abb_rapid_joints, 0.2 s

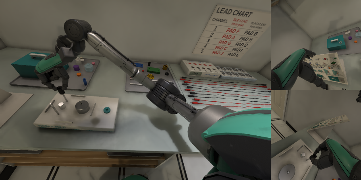R joints 72 17 -43 93 71 -86 -17, 535 35 935, 0 5 -100, 28 96 5, 5, tips 16 33 124, 16 60 125, 7 45 62, -10 43 56, -22 42 51. L joints 124 50 -69 80 78 -97 28, 590 287 1179, -1 0 -100, -100 -1 1, 96, tips 15 12 123, 21 -106 124, 4 -106 125, -13 -107 122, -28 -104 102. Torso joints 171. Base. Head -31 33. Camera 172 -45 1217, 58 -43 -69, -50 -86 11
T_ROB_R: MoveAbsJ [72.5,17.2,-42.9,92.7,70.5,-86.2,-17.2], vmax, fine, tool0;
T_ROB_R: g_MoveTo 4.9;
T_ROB_R: Set_thumb [16.0,32.8,124.1];
T_ROB_R: Set_index [15.9,60.2,125.5];
T_ROB_R: Set_middle [6.6,45.2,62.3];
T_ROB_R: Set_ring [-9.9,42.8,55.5];
T_ROB_R: Set_little [-21.9,41.6,50.8];
T_ROB_L: MoveAbsJ [123.8,49.7,-69.0,79.9,78.1,-97.2,27.7], vmax, fine, tool0;
T_ROB_L: g_MoveTo 96.0;
T_ROB_L: Set_thumb [15.1,12.0,123.1];
T_ROB_L: Set_index [21.1,-105.7,124.2];
T_ROB_L: Set_middle [4.0,-106.2,125.3];
T_ROB_L: Set_ring [-12.5,-106.9,121.5];
T_ROB_L: Set_little [-28.1,-104.4,102.2];
Set_torso [171.3];
Set_base [0.0,0.0,0.0];
Set_head [-30.5,33.2];

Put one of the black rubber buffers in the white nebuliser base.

T_ROB_R: MoveAbsJ [71.8,17.3,-43.2,92.7,70.2,-85.6,-17.6], vmax, fine, tool0;
T_ROB_R: g_MoveTo 0.0;
T_ROB_R: Set_thumb [17.4,44.1,120.9];
T_ROB_R: Set_index [17.6,49.0,121.8];
T_ROB_R: Set_middle [6.6,45.2,62.2];
T_ROB_R: Set_ring [-10.0,43.0,55.2];
T_ROB_R: Set_little [-21.5,41.6,50.8];
Set_base [0.0,-0.1,0.0];
